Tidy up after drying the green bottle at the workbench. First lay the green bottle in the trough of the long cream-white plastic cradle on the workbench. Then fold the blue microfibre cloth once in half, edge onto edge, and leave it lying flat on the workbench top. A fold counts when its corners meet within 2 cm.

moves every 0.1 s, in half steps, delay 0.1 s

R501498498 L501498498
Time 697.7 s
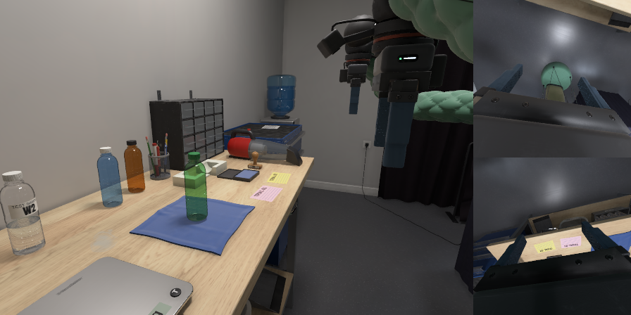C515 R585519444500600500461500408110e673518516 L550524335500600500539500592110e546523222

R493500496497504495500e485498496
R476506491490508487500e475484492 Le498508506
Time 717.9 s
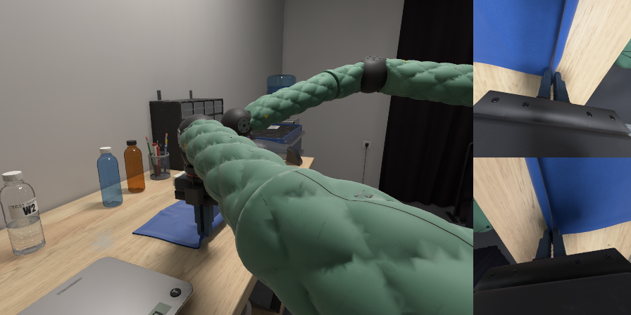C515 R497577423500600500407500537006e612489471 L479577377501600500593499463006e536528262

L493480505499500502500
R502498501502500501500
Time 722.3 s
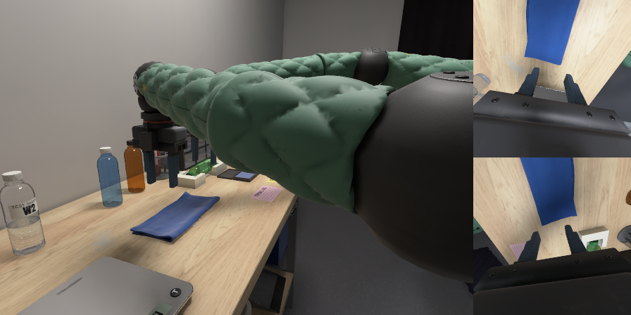C515 R475552432494600502407494537050e603485456 L458552386497600500593503463050e535513285

R541468485495500491500 L540470486
R519484492 L521486494
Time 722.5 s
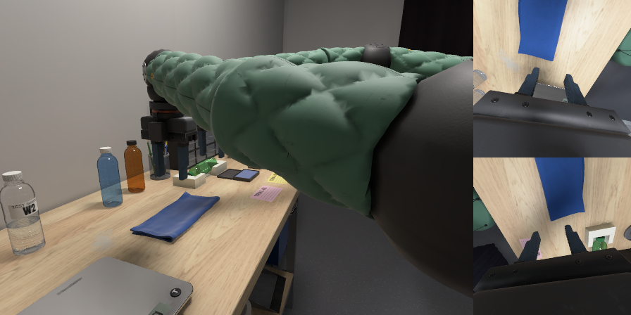C515 R481548430498600501407498537050e606481459 L463548384498600500593502463050e534512280

R508494499
hold
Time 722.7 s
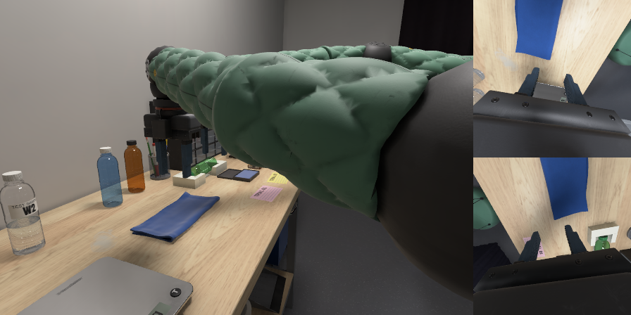C515 R482547430499600500407499537050e607480460 L464547383499600500593501463050e534511278

L504496501
hold
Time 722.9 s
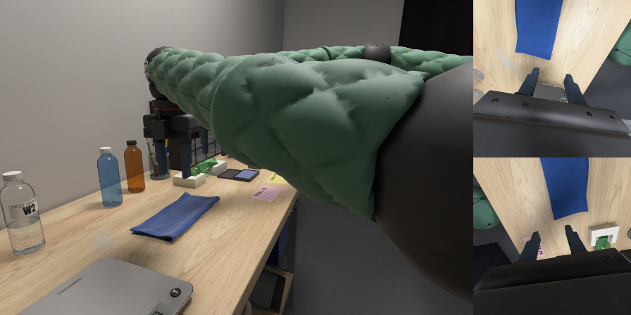C515 R482547430500600500407500537050e607480460 L464547383499600500593501463050e534511278

hold
hold
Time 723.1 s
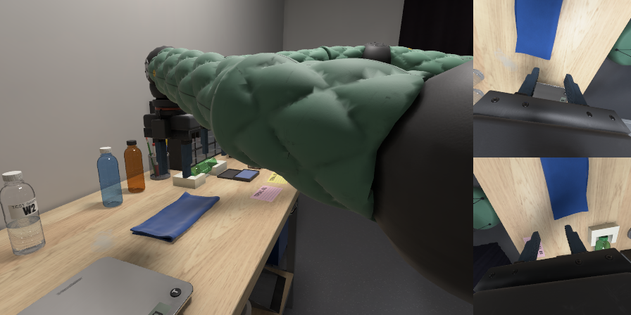C515 R482547430500600500407500537050e607480460 L464547383499600500593501463050e534511278

R506496502 L506496502
hold
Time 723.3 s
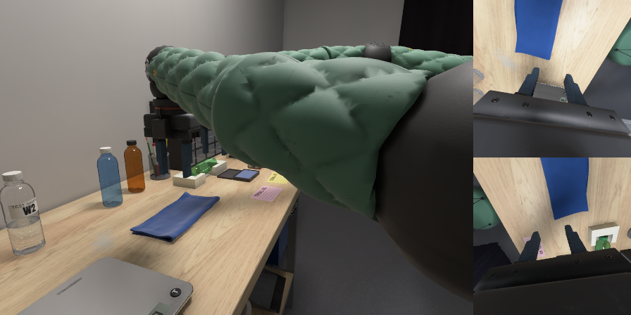C515 R482547430500600500407500537050e607480460 L464547383499600500593501463050e534511278

hold
hold
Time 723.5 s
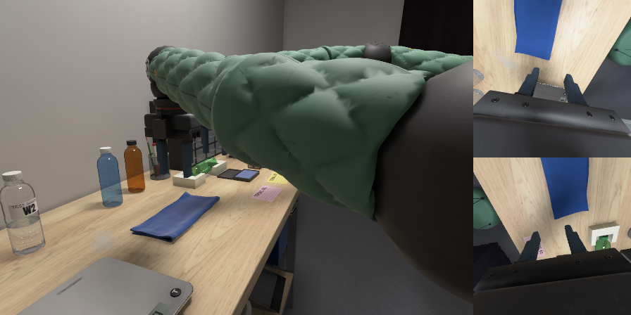C515 R482547430500600500407500537050e608480460 L465547384499600500593501463050e534511278

hold
hold
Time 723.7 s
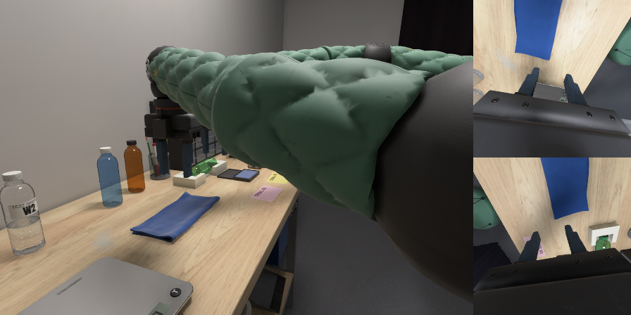C515 R482547430500600500407500537050e608480460 L465547384499600500593501463050e534511278

hold
hold
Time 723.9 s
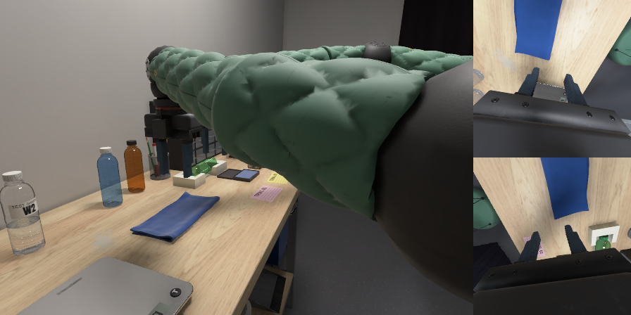C515 R482547430500600500407500537050e607480460 L465547384499600500593501463050e534511278

hold
hold
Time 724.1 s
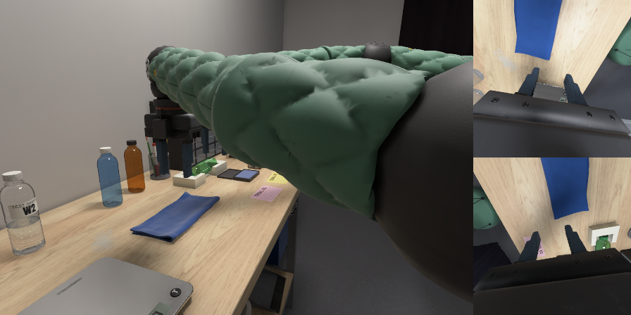C515 R482547430500600500407500537050e607480460 L465547384499600500593501463050e534511278

done
